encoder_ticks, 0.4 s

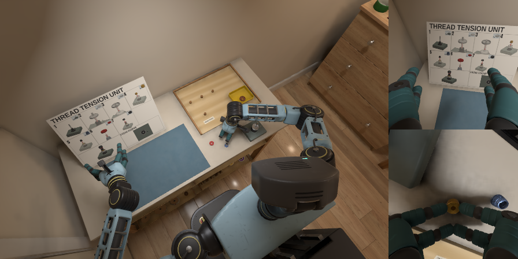R joints 48 48 -66 111 -118 91 117, 416 -177 758, 0 0 -100, -51 86 0, 15, tips 19 -15 109, 19 16 109, -19 6 108, -19 -6 108. L joints 88 104 -88 143 -143 51 -25, 479 361 1010, 88 9 -47, 11 -99 0, 112, tips 19 66 131, 19 -66 131, -19 -66 131, -19 66 131. Torso joints 625. Base. Camera 97 206 1822, 36 -21 -91, -51 -86 0
2590,2589,1301,3314,701,3087,3376,15,19,-15,109,19,16,109,-19,6,108,-19,-6,108,3046,3236,1051,3679,422,2629,1769,112,19,66,131,19,-66,131,-19,-66,131,-19,66,131,625,0,0,2048

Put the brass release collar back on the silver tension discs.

2600,2593,1310,3326,714,3104,3381,0,19,-12,107,19,11,107,-19,4,106,-19,-4,106,3046,3236,1051,3679,422,2629,1769,112,19,66,131,19,-66,131,-19,-66,131,-19,66,131,625,0,0,2048
